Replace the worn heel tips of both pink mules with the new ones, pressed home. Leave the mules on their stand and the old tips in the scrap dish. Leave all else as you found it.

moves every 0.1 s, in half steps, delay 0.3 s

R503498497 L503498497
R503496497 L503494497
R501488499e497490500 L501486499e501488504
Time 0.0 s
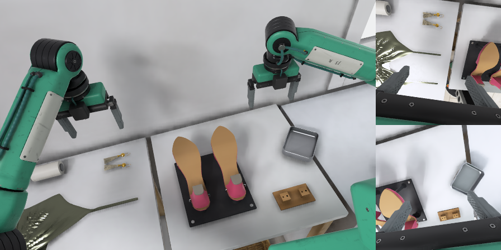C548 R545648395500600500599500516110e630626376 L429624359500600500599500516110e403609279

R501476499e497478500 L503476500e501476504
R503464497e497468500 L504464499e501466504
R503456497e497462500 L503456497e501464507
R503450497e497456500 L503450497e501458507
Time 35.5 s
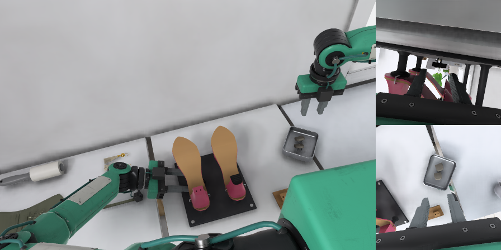C548 R573654387500600500600500503036e663583368 L480691357594534507492500600046e409620278

hold
L503498497
L504496496
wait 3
L516502501e507514501
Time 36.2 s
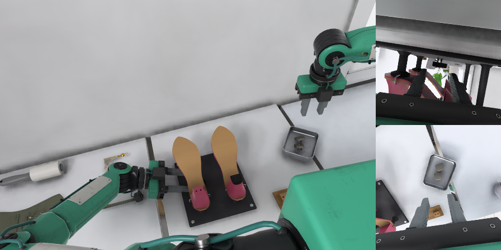C548 R573654387500600500600500503036e663583368 L480690357594534508492500600046e409619277

L530508501e511526500
L538512501500498500500e513526504
L540512503e511520508
L533508504e511514511
L523508503
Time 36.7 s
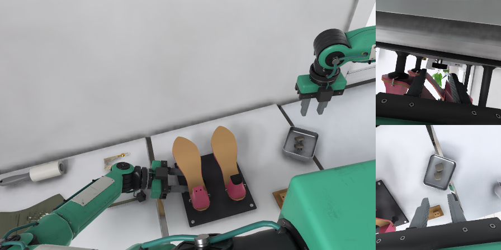C548 R573654387500600500600500503036e663583368 L484692357594534508492500600046e411623277

hold
L504500499
hold
L501498499500500503460
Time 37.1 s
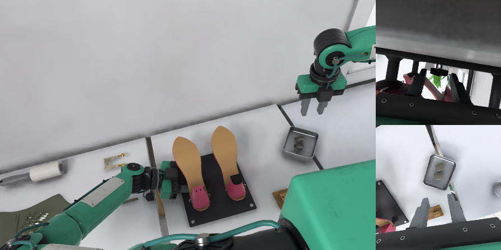C548 R574654387500600500600500503036e663583368 L490694358594534508491500600046e412625279

L501498499500500503460
L501498499500500500461
hold
L497494497
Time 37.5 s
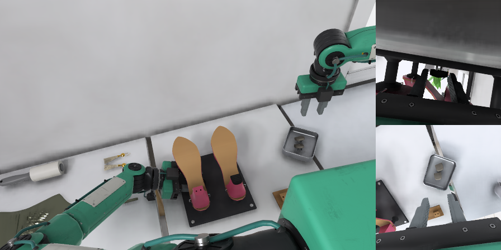C548 R574654387500600500600500503036e663583368 L490694358593535508491500600033e412625279

L487488496
L469486495
L448486493
L433490488499500501500
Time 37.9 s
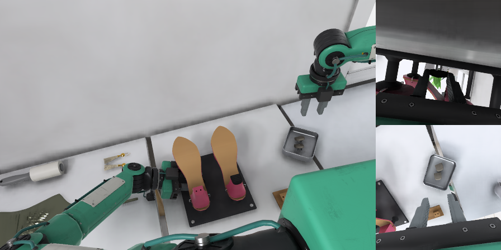C548 R574654387500600500600500503036e663583368 L489693358593535508491500600033e412624278

L433494476496500501500
L443498458489502503500
L460504438480502506500
L477508438479502507500
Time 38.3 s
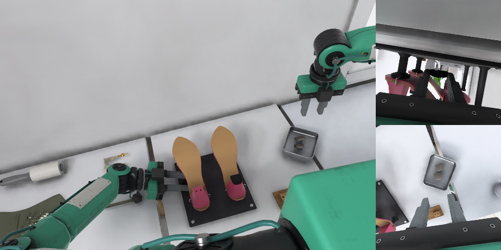C548 R573654387500600500600500503036e663583368 L474691354593536507491502600033e409620274

L488514452486502506500
L497516475493502501500
L500516489
R501498499 L501510496499500501500
